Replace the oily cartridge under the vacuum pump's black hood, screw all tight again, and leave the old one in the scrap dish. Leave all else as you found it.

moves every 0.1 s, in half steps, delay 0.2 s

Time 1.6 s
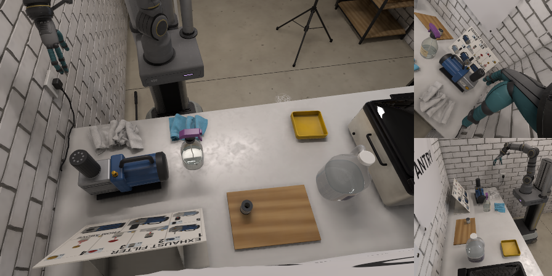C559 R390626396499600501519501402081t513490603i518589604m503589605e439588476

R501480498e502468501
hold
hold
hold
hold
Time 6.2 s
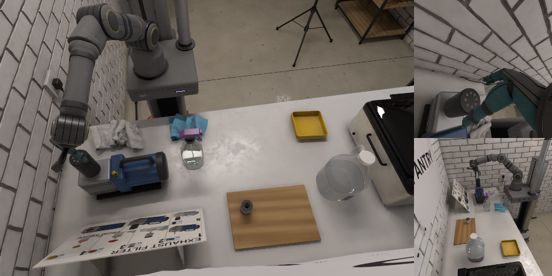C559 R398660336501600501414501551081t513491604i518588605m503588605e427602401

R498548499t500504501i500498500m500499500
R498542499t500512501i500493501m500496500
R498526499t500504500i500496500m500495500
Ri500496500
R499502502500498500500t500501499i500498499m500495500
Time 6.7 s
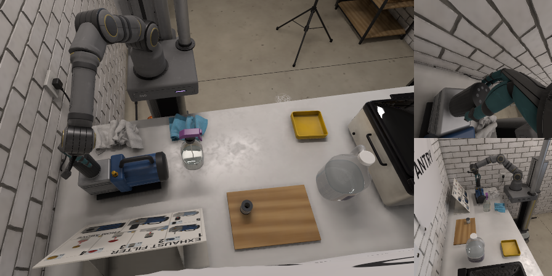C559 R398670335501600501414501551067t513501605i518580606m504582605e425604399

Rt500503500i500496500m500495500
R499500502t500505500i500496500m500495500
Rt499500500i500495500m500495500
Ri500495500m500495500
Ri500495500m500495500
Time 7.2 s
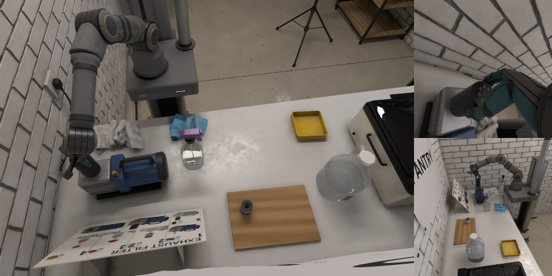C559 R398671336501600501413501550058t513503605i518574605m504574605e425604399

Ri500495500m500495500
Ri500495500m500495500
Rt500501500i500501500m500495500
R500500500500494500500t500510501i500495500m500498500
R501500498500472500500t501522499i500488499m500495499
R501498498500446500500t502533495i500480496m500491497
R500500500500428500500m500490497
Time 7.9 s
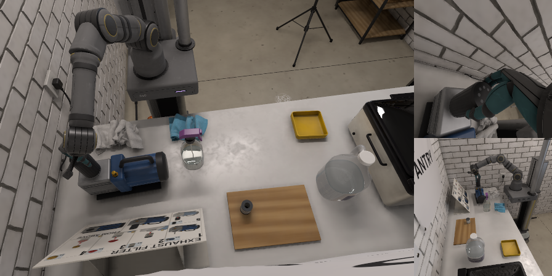C559 R397671336501600501412501548053t513503605i518569605m504568606e425604399

R501500498498418499500t498531494i500479495m501489497
R499498497498402499500m501490498
R501498498500384500500t496531495e492448578
R501496498500374500500
R500496500500372500500
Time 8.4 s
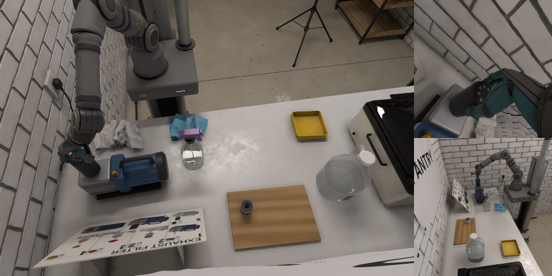C559 R397671335501600501401501488050t514505605i518568605m503567605e426594410

R501496503501380498500
R501498503500388500500
R498498503500400500500e427510543
R496498502498410499500
R496498502499414497500
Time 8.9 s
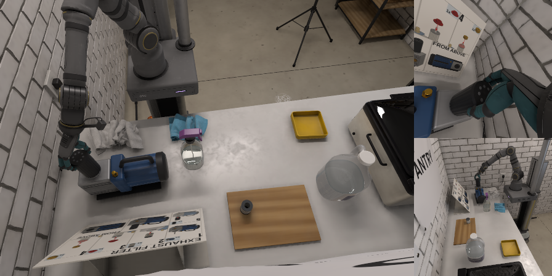C559 R397671333499600502452501412050t513506605i518569605m503568605e421587424

R496498502499412497500
R495498504499404497500
R495500504499394497500
R495500504501384498500
R495500504501376498500t500529495i499477496m501487497
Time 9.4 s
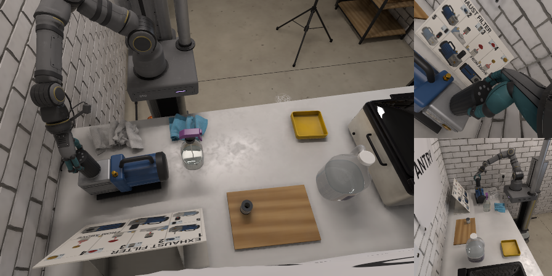C559 R399671332497600501523501403050t512506605i518569605m503569605e396599433

R494500503502372497500
R494500503502378497500t500522497i499483497m501490498
R494500503502416497500t500507500i499494500m500497500
R496500502503460499500t500499500i499500500m499500500
Rt500498500i500501500m499501500e503512488
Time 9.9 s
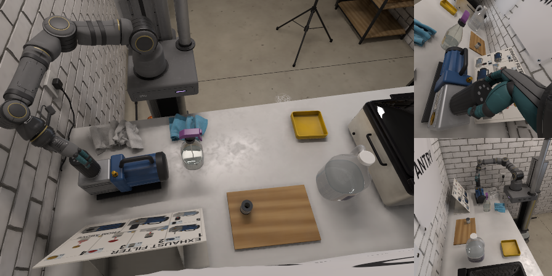C559 R400671332498600498592501462051t513506605i519570605m504569605e383624421

R496500502502506501500t499498500i500501500m500501500
R496502502503544499500t499497500i500501500m500501500
R498502503501584498500t500495500i500505500m500506500
R498500503501612498500t500494500i499508500m500509500
R499500502501620498500t500496500m501509499
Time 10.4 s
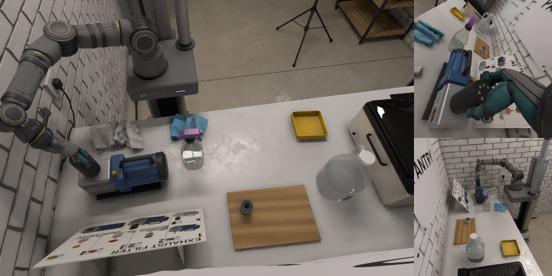C559 R400671332498600499590501457057t512503605i519574605m503573606e383626418

R500498500501622498500i499503500m501504500
R500498500499622497500i499499500m500500499
R500500500499622497500m500498500
R499500497500620500500i500499500e659388470
R498498496500616500500
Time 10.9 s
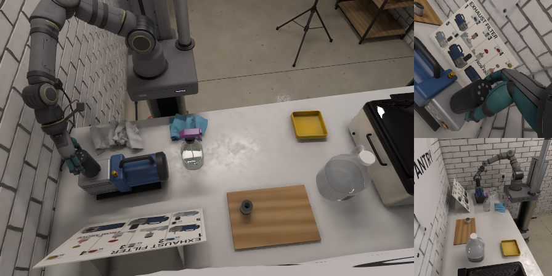C559 R398671333498600501520502402069t512499605i518580605m504581605e390604433

R499492495497614501500
R499490497497616501500
R499492497496620502500
R498496499498624503500
R498500499500624504500
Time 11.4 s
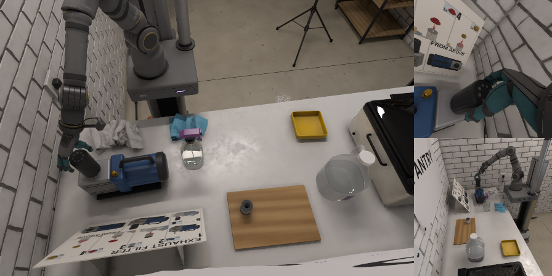C559 R397671334501600503435503424069t512499605i518580605m504580605e421587424

R498500499501624503500e504546421
R500500500502624501500
R500500500502624501500
R500502500502618501500i500498500m500498500
R500502500503584502500t500503500i500495500m500495500
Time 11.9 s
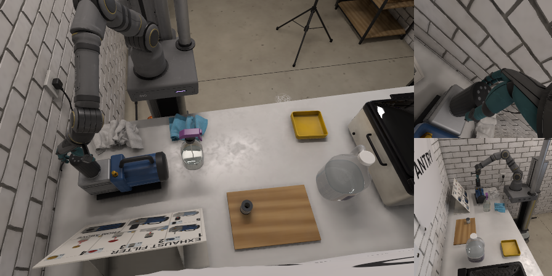C559 R397670335502600500400502510069t512499605i518580605m504580605e426594410

hold
R501500503t500503500i500495500m500495500
R501498503500500500500t500503500i500495500m500495500
Rt500503500i500495500m500495500
Rt500503500i500495500m500495500
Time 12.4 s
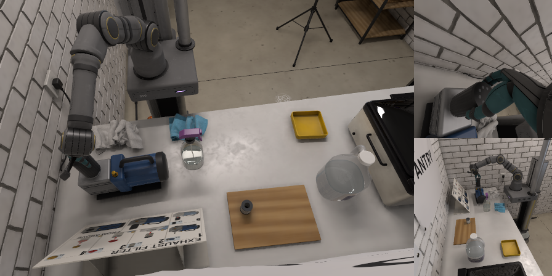C559 R398670336501600501415501553060t512502605i518574605m504574605e426605398

Rt500498500i500495500m500495500
Rt500499500i500499500m499500500
Rt501510500i500494500m500497500
R501500498500496500500t501523498i500487498m500494498
R501500498500464500500t502528497i499482497m500491498
R503500499500424500500t501525497i499484497e496448551
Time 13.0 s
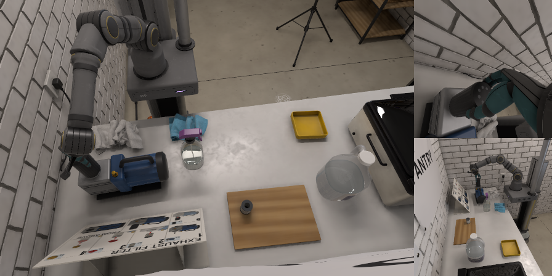C559 R398670336501600501415501553053t513504605i518569605m503569605e426604398

R503500499500396500500i499483497m500490498
R503500499500386500500
R503498499500384500500t500523497
R503498499500384500500
R502498501500384500500
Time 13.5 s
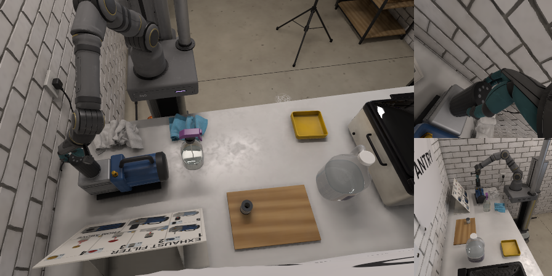C559 R397670334501600501400501491051t513505605i517568605m503569605e426594409

R502498501500386500500i500484498
R502498501501392498500t499522498m501491499
R501498503501400498500e441500542
R499498502500408500500
R499498502498414499500
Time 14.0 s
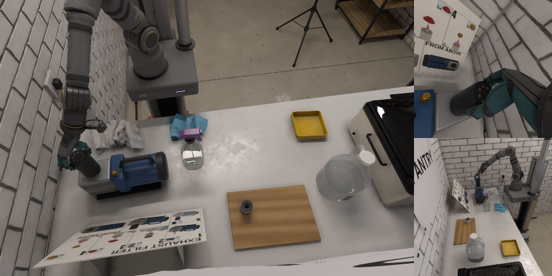C559 R398670333500600502444502417051t513506605i518569605m503569605e423587423

R498500503499416497500
R496500502499414497500
R496500502499406497500
R496500502499398497500e378624508
R496502502501390498500
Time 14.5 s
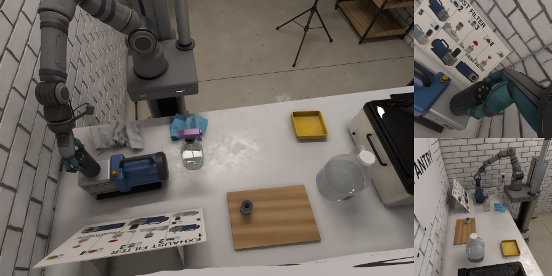C559 R399670332498600501510501400051t513506605i518569605m503570605e401594431

R496502502501386498500
R496502502501384498500
R496502502501390498500t499517498i499487498m501492498
R497502501501422498500t500506500i500495500m500497500
Rt500499500i500501500m500501500
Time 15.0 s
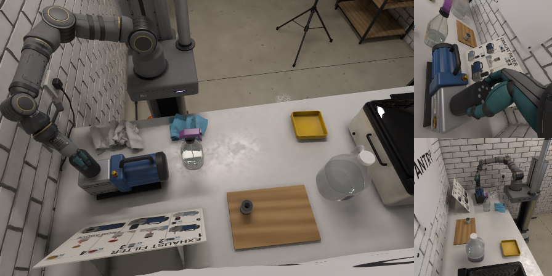C559 R400670332498600499582501443051t513506605i518569605m503569606e382620426

Rt500499500i500501500
R497502501502504501500t499498500i500502500m500502500
R497502501502542501500t499498500i500501500m500502500
R497500501502588501500t499495500i500505500m500506500e484452576
R497498501500622500500t500495500i499509500m500509500
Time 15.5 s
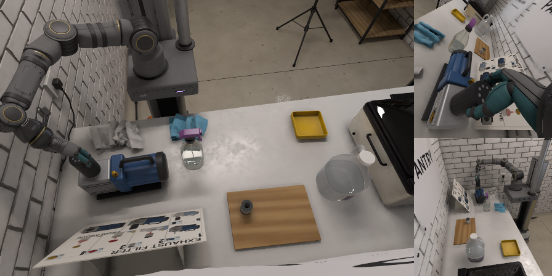C559 R400670333498600499593501463056t513504605i518572605m503572606e384625418

R500496500498632499500t500497500i499509500m500507500
R500498500498632499500i499504500m500503500
R501498498499630497500i500499500
R501498498498626499500
R501496498497620501500
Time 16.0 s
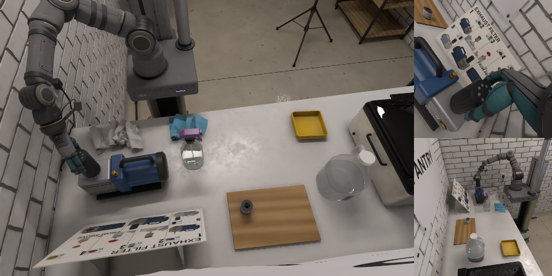C559 R398670332498600502526502403069t513499605i518581606m503580606e388606433

R499492497497616501500
R499490497497614501500
R499494497499618502500e563500455
R499496497498626503500
R498498499500632504500
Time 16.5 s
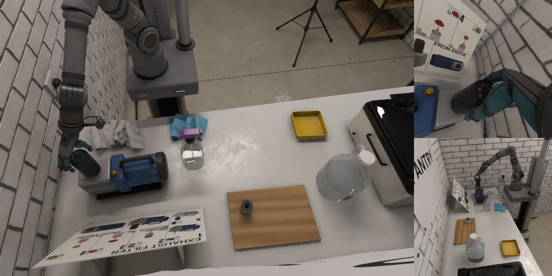C559 R397670334501600503439503421068t513499605i518579606m503580606e421586425

R500498500500636504500
R500500500501636503500
R500502500501636503500e500578405
R500502500503610502500t500504500i500496500m500496500
R502502501503564502500
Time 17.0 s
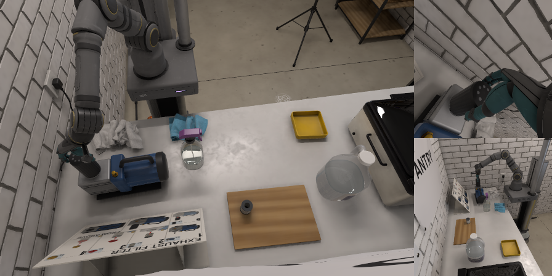C559 R397670335502600500401502512068t513499605i518579606m503580606e427594409

Ri500496500m500496500
Rt500503500i500496500m500495500
Rt500503500i500496500
R499500497500498500500t500503500i500496500m500495500
Rt500503500i500496500m500495500
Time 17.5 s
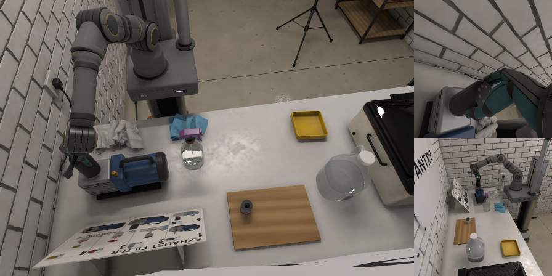C559 R398670336501600501413501549058t513503605i518574606m503574606e426603399

Rt500498500i500496500m500495500
R500498500t500502500i500499500m500499499
Rt500512500i500494500m500497499
R501498498500476500500t501521498i500489499m500495498
R501498498500432500500t501523498i500486499m500493499
R500498500500394500500t502522497i499485498m501491498
